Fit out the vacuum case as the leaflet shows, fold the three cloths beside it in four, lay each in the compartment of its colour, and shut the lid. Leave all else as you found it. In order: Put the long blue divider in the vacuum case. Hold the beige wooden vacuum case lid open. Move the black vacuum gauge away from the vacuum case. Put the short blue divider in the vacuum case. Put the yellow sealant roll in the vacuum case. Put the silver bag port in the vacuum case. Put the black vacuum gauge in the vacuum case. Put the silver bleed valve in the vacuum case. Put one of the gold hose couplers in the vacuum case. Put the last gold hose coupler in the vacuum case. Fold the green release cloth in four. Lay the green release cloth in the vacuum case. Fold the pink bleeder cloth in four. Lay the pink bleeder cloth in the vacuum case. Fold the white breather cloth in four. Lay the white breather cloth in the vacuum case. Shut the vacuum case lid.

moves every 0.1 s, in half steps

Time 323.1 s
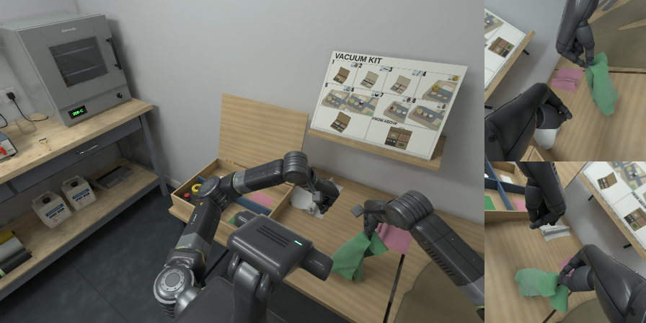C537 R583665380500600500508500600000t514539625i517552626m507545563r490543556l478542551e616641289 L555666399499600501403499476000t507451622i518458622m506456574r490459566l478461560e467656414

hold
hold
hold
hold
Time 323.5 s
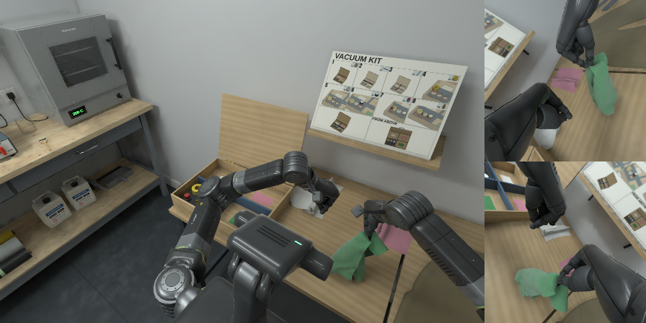C537 R583665380500600500508500600000t514539625i517552626m507545563r490543556l478542551e616641289 L555666399499600501403499476000t507451622i518458622m506456574r490459566l478461560e467656414

hold
hold
hold
hold
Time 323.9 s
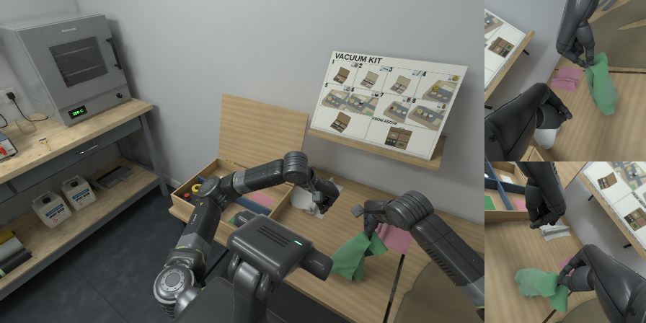C537 R583665380500600500508500600000t514539625i517552626m507545563r490543556l478542551e616641289 L555666399499600501403499476000t507451622i518458622m506456574r490459566l478461560e467656414

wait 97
Lt505505502i498490503
Lt507513504i498481505m500501505r500501502
Lt506525506i497467506m499492528r500504514l501502508
Lt505544505i498447504m498466547r498486543l500496531
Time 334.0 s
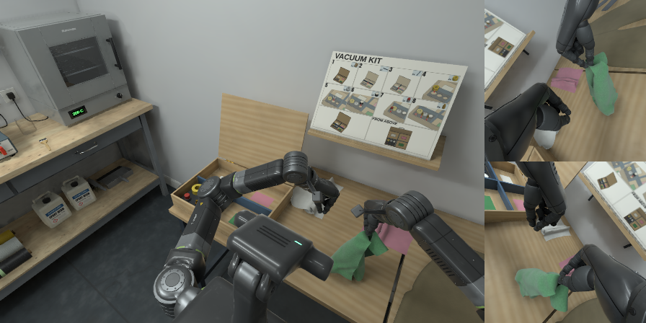C537 R583665380500600500508500600000t514539625i517552626m507545563r490543556l478542551e616641289 L555666399499600501403499475004t511467626i516440628m505455591r490463575l479463564e467656414

Lt504548500i501452500m498441544r497449553l496469547
Lt503536496i503468497m499446524r497434539l491438535
Lt503522495i503488497r499446513l491442514
Lt502510497i503491497m500488499r501479500l499465496
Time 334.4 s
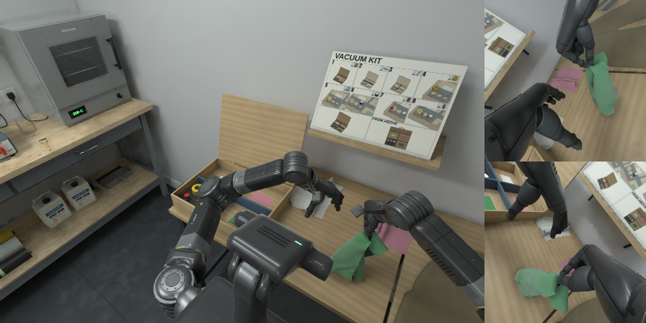C537 R583665380500600500508500600000t514539625i517552626m507545563r490543556l478542551e616641289 L555666399499600501403499476095t515509624i519402626m504397626r487398623l470404607e467656414

Lr500491498l501486494
Lr500496499
R498496500500502500500t505536482i507466481 L496500498498496496500t500490501i501501499m500506500r500503499l501506503
R500492502500508500500t504533484i506468483 L492504498494488490500t500484502i501507500m500512500r500511500l501507504
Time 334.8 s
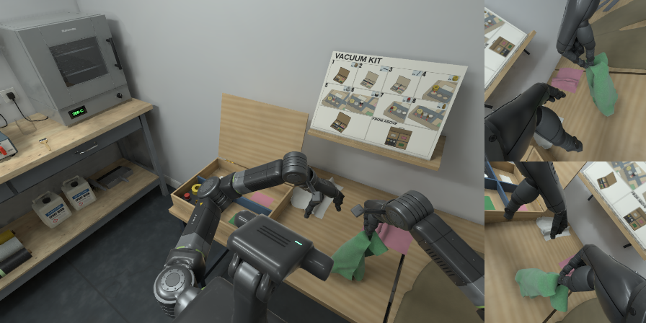C537 R583665380500600500510500600000t514539625i517552626m507545563r490543556l478542551e616641289 L555666399501600500404501473093t515507624i521401626m504398625r488397621l472400605e466657414

R500488506500512500500t504532486i506470485 L488510498492482484500t500483501i501508499m500512500r500512500
R500488508500514500500t504530487i506472486 L488514496490478482500t500486500m500512500r500512500l500506503
R502488506500514498500t504529487i505472486 L488514496490478480500t500488500i500507499m500512500r500512500l500509502
R504488506500516498500t504529488i505473487 L488514496490478480500t500494500i500511500m500512500r500512500l500512502
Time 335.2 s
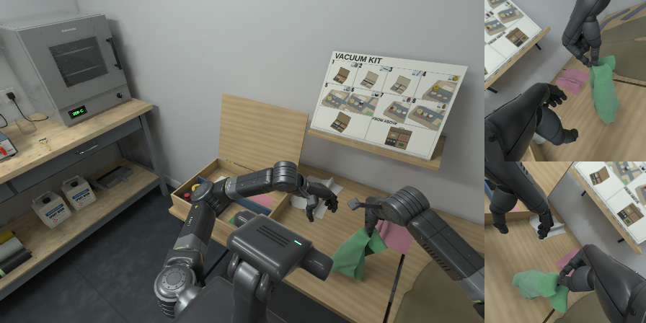C537 R584662382500600500519500598000t514539626i517552626m507545563r490543556l478542551e615639291 L553669399515599494410511459062t515489624i521411625m504414625r488413622l473412609e460662415

R502488506500516500500t504528488i505474487 L488512496490478482500t500494500i500513500m500511500r500511500l500507501
R502490506500514500500i505474488 L488512496490478482500t500496500i500505500m500505500r500505500l500505500
R502488506500514500500t503528489 L488514496490478482500i500505500m500503500r500504500l500503500
R502488506500514500500t503527489e492484508 L488516496490478482500t500496500e470524500
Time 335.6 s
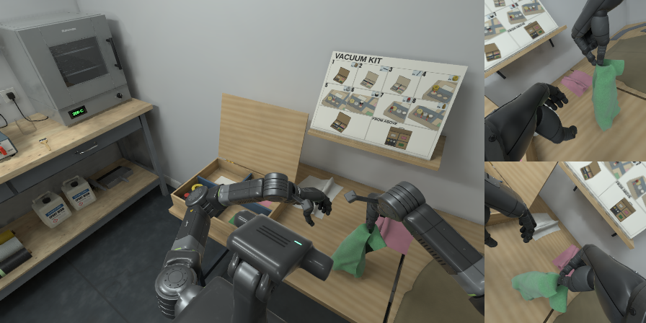C537 R585661383500600500530500595000t514539626i516552626m507545563r490543556l478542551e613637293 L552672398529595490419519444049t515485624i521420625m504421625r488421622l473419609e454668416

R502488506500514500500i505475488 L488514496492480482500t499500500i500502500m500501500r500501500
R502488504500514498500 L488514496492480482500t500496500i500502500m500502500
R502488504500514498500 L490514496490478482500t500501500i500501500m500501500
R502490506500514500500 L490514494490478482500
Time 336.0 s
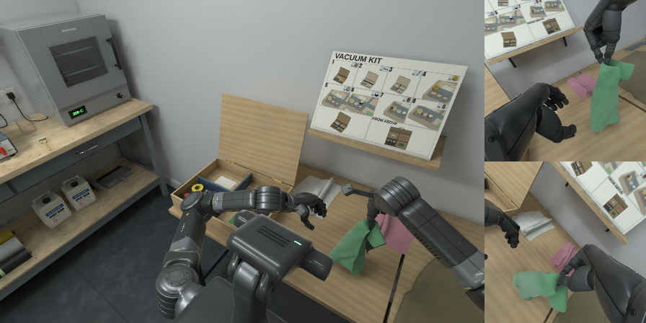C537 R586659385500600500539500592000t514539626i516552626m507545563r490543556l478542551e612634295 L550675397543590489432524431045t515483624i521423625m504423625r488422622l473419609e449674415

R502490506500514500500 L488514494490478482500
R502490506502516500500 L488514494490478482500
R502488506502514500500 L488514494490478482500i500499500
R502488506500514500500 L490514494490478482500
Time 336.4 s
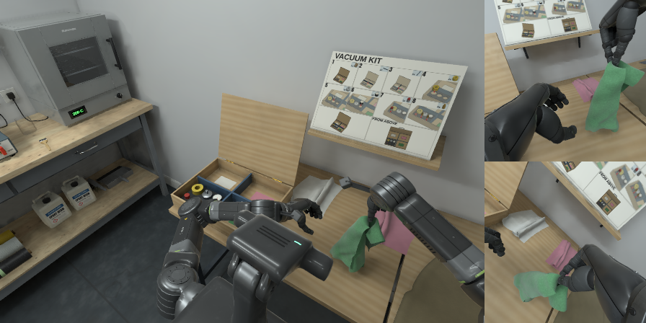C537 R586657386500600500548500588000t514539626i516552626m507545563r490543556l478542551e610632297 L549678397554583490446526420047t515484624i521423625m504423625r488422622l473419609e445680414

R502488508500516500500 L492516496492480482500
R500492510500518500500 L496518494492480482500
R498494514500520498500 L498520494490478482500
R498492514500522498500 L500518494490478482500
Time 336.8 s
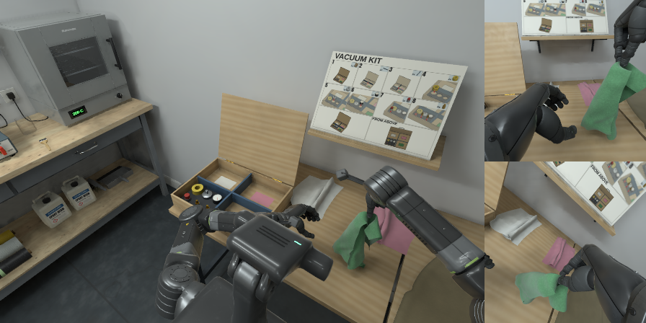C537 R587656389500600500560500580000t514539626i516552626m507545563r490543556l478542551e608630301 L548682396567574495464526410047t515484624i521422625m504423625r488422622l473419609e445687412

R498492514500522500500 L500518494490478482500
R500492514500522500500 L500518492492478482500e510534486
R500492514500520500500 L500520492492478482500e512534484
R498492514500520498500 L500520492490478482500
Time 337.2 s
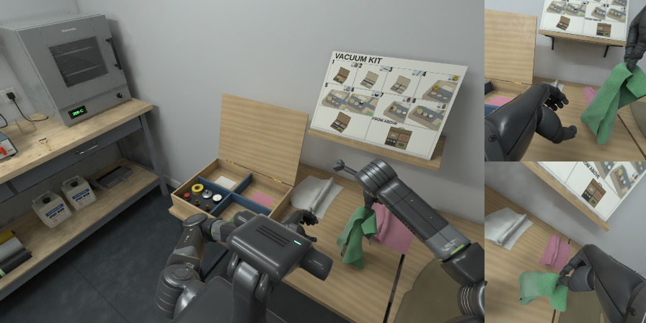C537 R587654392500600500572500570000t514539626i516552626m507545563r490543556l478542551e604627306 L548686396577564502483524404047t515484624i521422625m504423625r488422622l473419609e447695409

R498492514500522500500 L500520492490478482500
R498492516500522500500 L502518492490478482500
R500492516500520500500 L500518492490478482500
R500492514500520498500 L500520492492478482500
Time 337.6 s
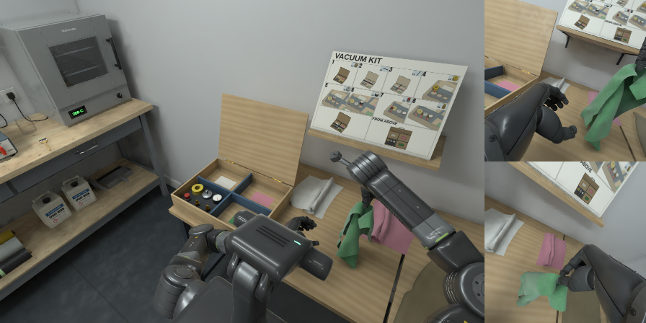C537 R587653396500600499582500558000t514539626i516552626m507545563r490543556l478542551e599626311 L549690395584554510501517401047t515484624i521422625m504423625r488422622l473419609e451704404

R498492514502522498500e474486522 L500520492492478482500
R498492514500522500500 L502520494490478482500e520534476
R498492514500522500500 L502520494490478482500e518530476
R498492514500522500500 L502518492490478482500
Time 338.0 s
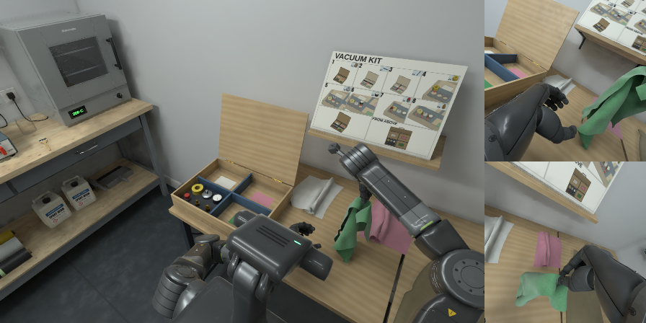C537 R587652399500600499590500544000t514539626i516552626m507545563r490543556l478542551e594623316 L549694394588544520518509402047t515484624i521422625m504423625r488422622l473419609e455711399

R498494512500520500500 L502518492492478482500
R500494514500520500500 L502520492492478482500
R500494510500518498500 L502516494492484486500e516536464
R498496504 L502506496496492492500e508522476
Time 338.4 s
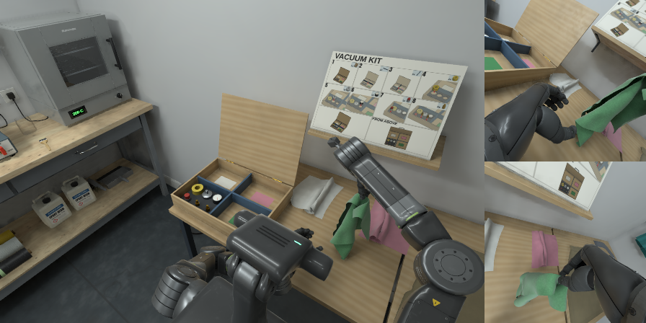C537 R587651402500600499595500531000t514539626i516552626m507545563r490543556l478542551e589622321 L550697393589535530532500405047t515484624i521422625m504423625r488422622l473419609e459719392

L500500498
hold
R500498498
hold
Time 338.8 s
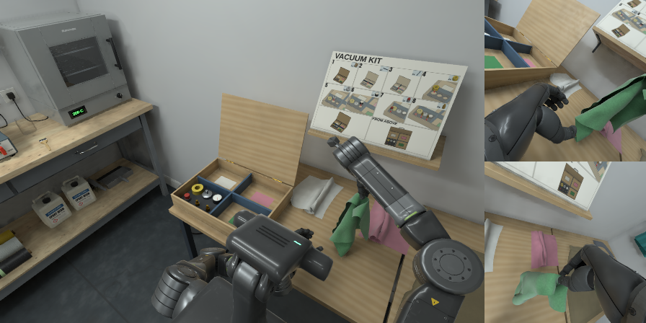C537 R587651402501600499595500531000t514539626i516552626m507545563r490543556l478542551e588622321 L550697393589535530532500405047t515484624i521422625m504423625r488422622l473419609e459720391

hold
hold
L500496498
hold
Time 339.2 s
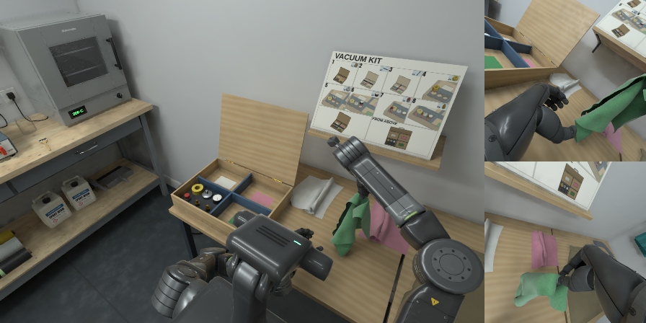C537 R587651402501600499595500531000t514539626i516552626m507545563r490543556l478542551e588622322 L550697393589535530532500405047t515484624i521422625m504423625r488422622l473419609e459719391

hold
hold
hold
L500498498
hold
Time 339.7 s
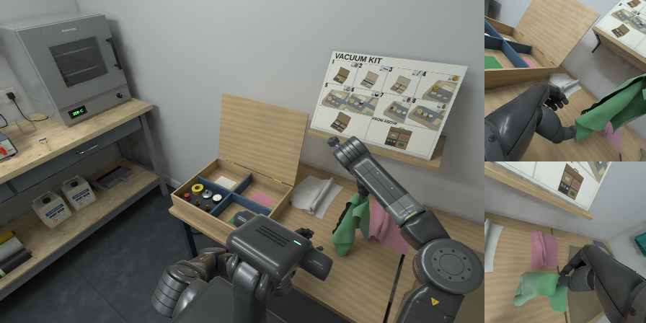C537 R587651402501600499595500531000t514539626i516552626m507545563r490543556l478542551e588622322 L550697393589535530532500405047t515484624i521422625m504423625r488422622l473419609e459719391

hold
hold
hold
hold
hold
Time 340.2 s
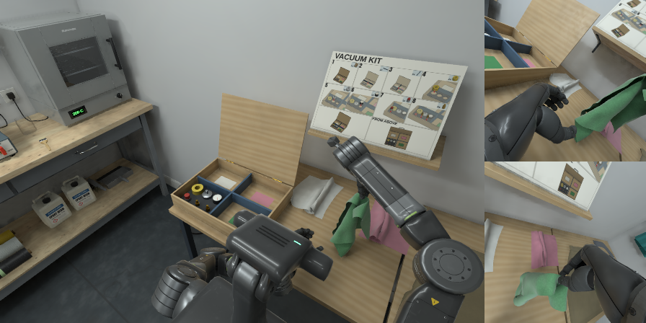C537 R587651402501600499595500531000t514539626i516552626m507545563r490543556l478542551e588622321 L550697393589535530532500405047t515484624i521422625m504423625r488422622l473419609e459719391

R498484496500492502500 L498494498
R498472494500482502500 L498490496
R498464490502478500500 L498488496
R496466488502478500500 L498488496
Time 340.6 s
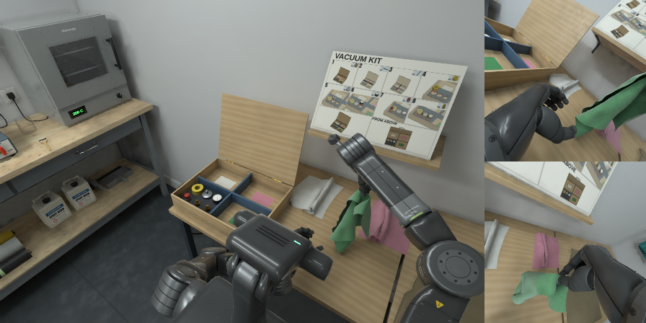C537 R586647401500600499591500541000t514539626i516552626m507545563r490543556l478542551e589621319 L550696393589535530532500405047t515484624i521422625m504423625r488422622l473419609e459719391

R496464490500478500500 L498488496
R498464492500478500500 L498490496
R498464492500478500500 L498490496
R496464490500478500500 L498488496e508508492
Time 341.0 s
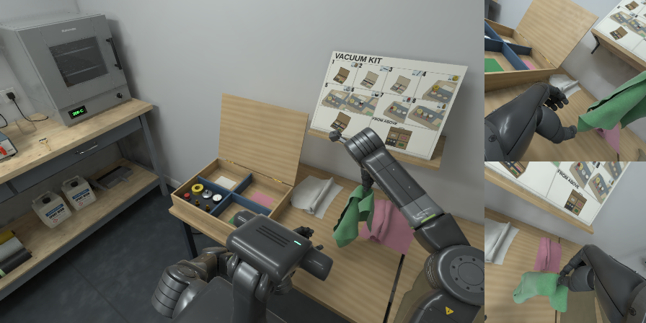C537 R586640400500600500584500555000t514539626i516552626m507545563r490543556l478542551e591619316 L550694393589535530532500405047t515484624i521422625m504423625r488422622l473419609e461719391

R496464490500478500500 L498486496e510512486
R498466490500480500500 L498488496e508512486
R498476492502488500500 Le504506490
hold
